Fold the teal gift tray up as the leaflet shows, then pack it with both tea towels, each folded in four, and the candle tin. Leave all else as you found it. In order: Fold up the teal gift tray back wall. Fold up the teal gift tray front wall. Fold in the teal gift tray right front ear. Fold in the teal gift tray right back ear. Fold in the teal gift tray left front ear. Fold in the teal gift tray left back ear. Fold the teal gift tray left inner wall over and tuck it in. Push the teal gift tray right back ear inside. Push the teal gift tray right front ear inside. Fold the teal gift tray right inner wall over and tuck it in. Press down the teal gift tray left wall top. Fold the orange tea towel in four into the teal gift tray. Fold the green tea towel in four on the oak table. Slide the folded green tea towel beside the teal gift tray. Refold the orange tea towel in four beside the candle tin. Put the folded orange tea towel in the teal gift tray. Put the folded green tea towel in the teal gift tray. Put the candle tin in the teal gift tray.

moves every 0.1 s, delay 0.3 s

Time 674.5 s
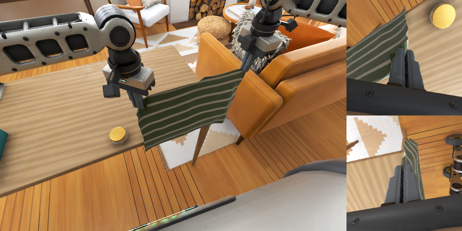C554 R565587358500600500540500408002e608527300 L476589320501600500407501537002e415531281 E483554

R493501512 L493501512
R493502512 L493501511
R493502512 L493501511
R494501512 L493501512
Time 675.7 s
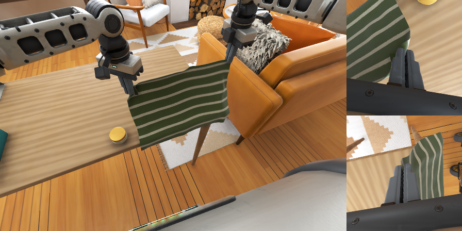C554 R555589375500600500540500408002e592529312 L466592336501600500407501537002e418533283 E483554

R495502508 L495502508
hold
hold
hold
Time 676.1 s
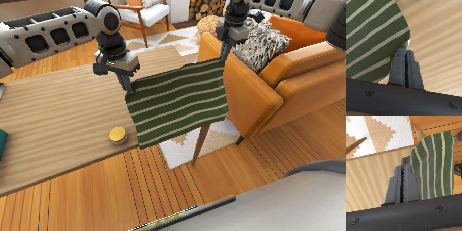C554 R551590380500600500540500408002e585530316 L463593341501600500407501537002e420534283 E483554

hold
hold
hold
R500499501
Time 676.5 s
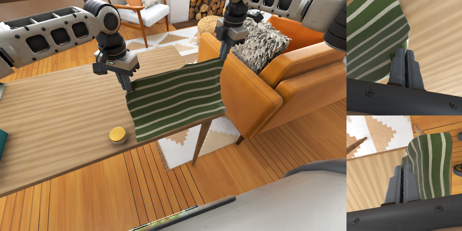C554 R551591380500600500540500408002e584530316 L463593342501600500407501537002e420534284 E483554

hold
hold
hold
hold
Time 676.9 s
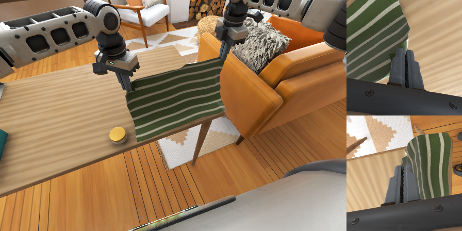C554 R551590381500600500540500408002e584530316 L463593342501600500407501537002e420534284 E483554

hold
R499506501 L499506502
R498511503 L498511503
R498514504 L497514504
R498514504 L497514504e504502502
R499514504 L498514504e505503502
R499514503 L498512504
